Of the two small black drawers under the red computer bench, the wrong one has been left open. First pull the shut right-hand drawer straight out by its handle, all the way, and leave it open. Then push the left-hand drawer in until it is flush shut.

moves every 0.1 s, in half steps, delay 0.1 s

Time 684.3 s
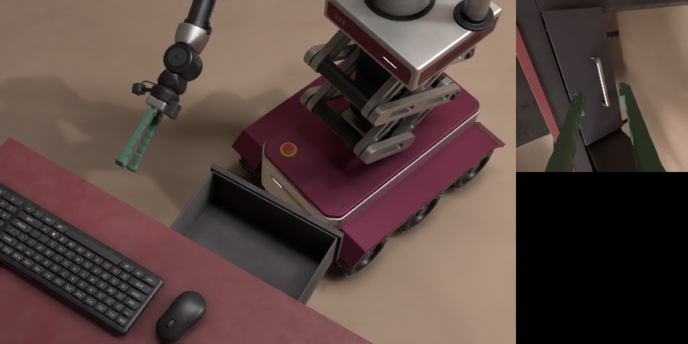C559 R434899489453542422522591536051e502833612

R500502496500502500496
R499504492
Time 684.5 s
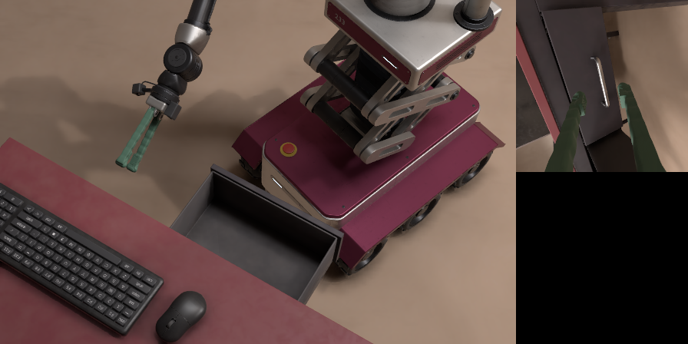C559 R434899488453542423522591536051e502833612

R495506486500500500491
R491510477
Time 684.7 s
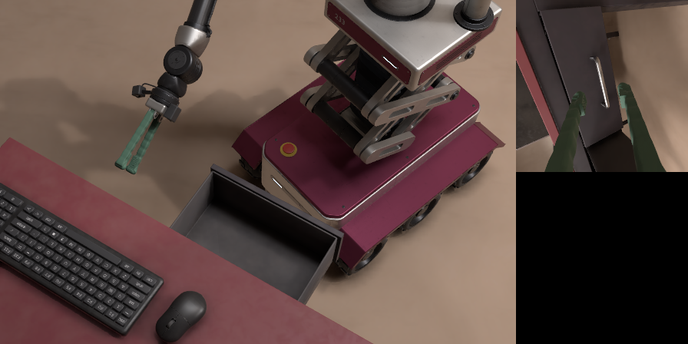C559 R433900487453543423522591536051e502834610

R490512471500500500486
R490514469
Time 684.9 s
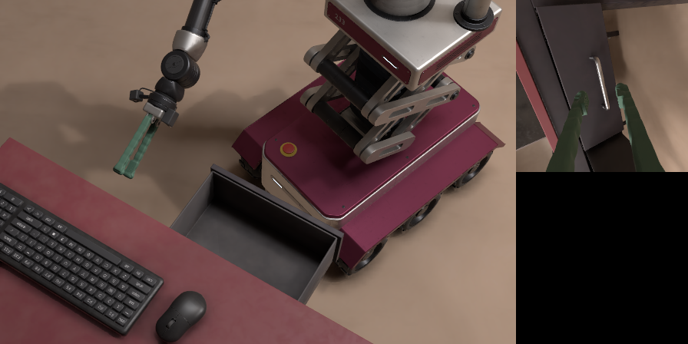C559 R432902483453543423522590536037e501835606

R490514467500500502495
R488514467
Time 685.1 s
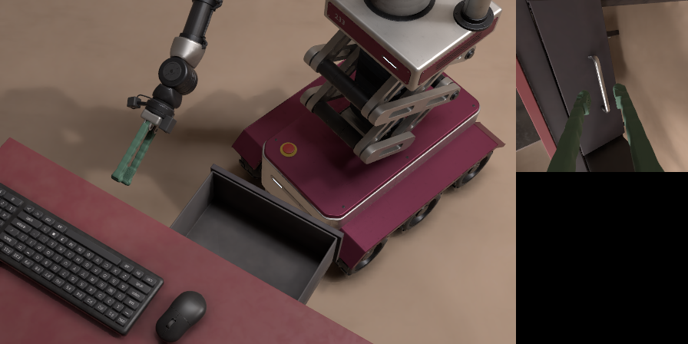C559 R431903481453543423522591536033e501836604

R488516469
R488514471
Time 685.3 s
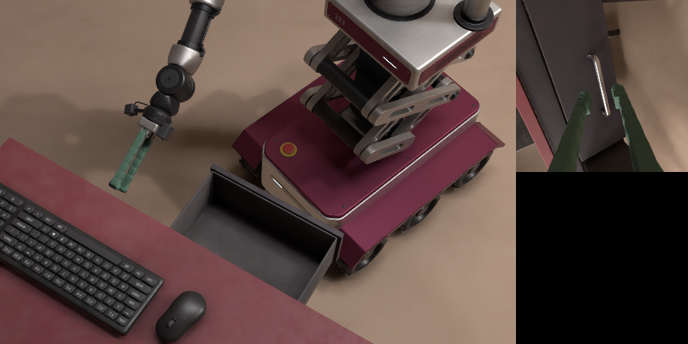C559 R429905477453542423522591536032e500838600

R488512473
R491510477
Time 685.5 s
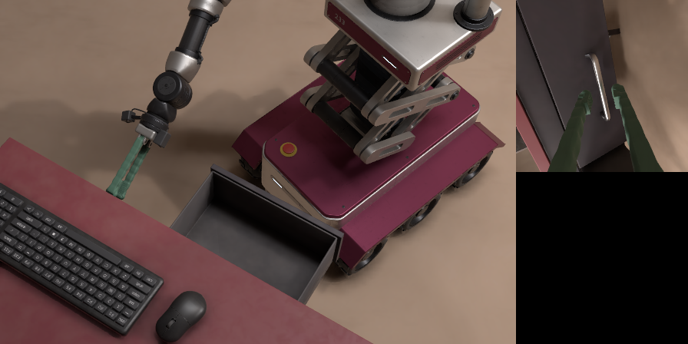C559 R427907473453542423522591536032e500840594

R493508484
R495504490
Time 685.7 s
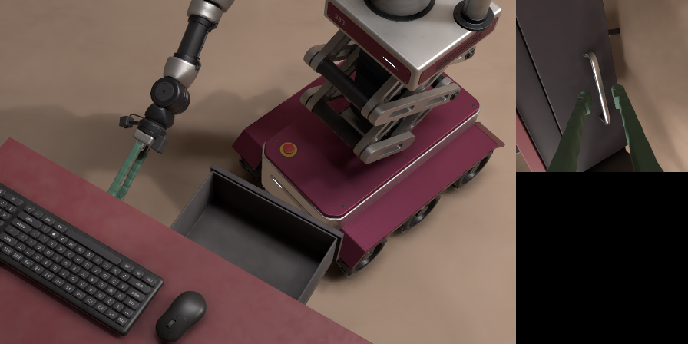C559 R427908471453542423522591536032e500841592

R497500492
R500498496
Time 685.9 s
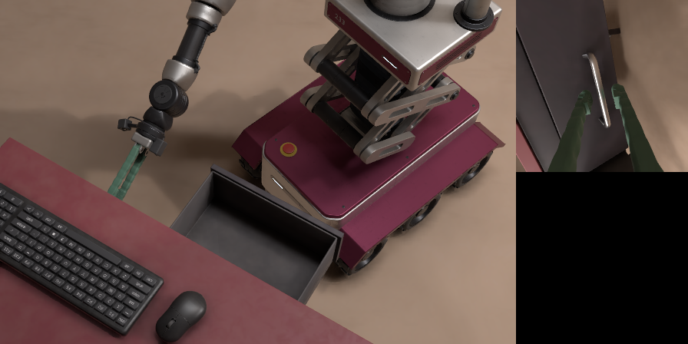C559 R426909470453542423522591536032e500842590

R500498500
hold
